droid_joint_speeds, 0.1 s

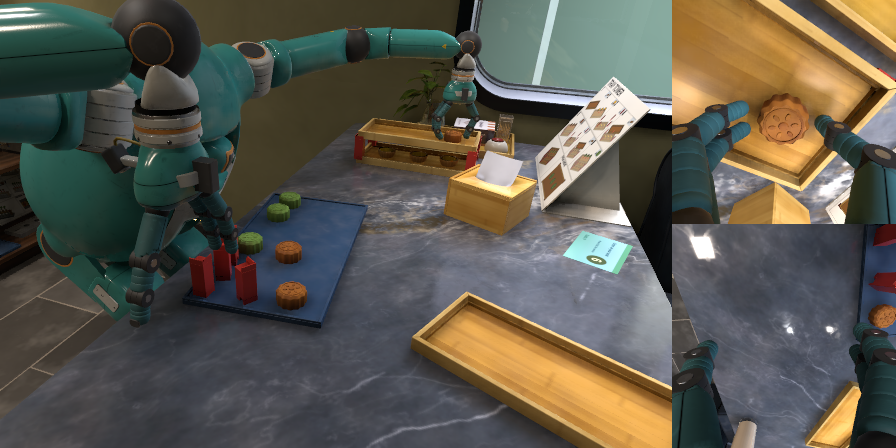R joints 116 121 -68 121 -68 96 120, 382 -419 187, 0 0 -100, 0 100 0, 126, tips 0 -75 146, 12 74 147, -12 74 147. L joints 105 90 -69 58 -82 92 20, 562 572 102, 0 0 -100, 90 44 0, 63, tips 0 39 146, 12 -41 146, -12 -41 146. Torso joints 283. Base. Camera 668 -775 472, -28 84 -46, 94 33 4

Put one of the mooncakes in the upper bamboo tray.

[0.00, 0.00, 0.00, 0.00, 0.00, 0.00, 0.00, 0.00, 0.000, 0.000, 0.000, 0.000, 0.000, 0.000, 0.000, 0.000, 0.000, 0.31, 0.08, 0.11, 0.13, -0.10, 0.42, 0.05, 0.51, 0.000, 0.000, 0.000, 0.000, 0.022, -0.007, 0.000, 0.028, 0.000, 0.000, 0.000, 0.000, 0.00]
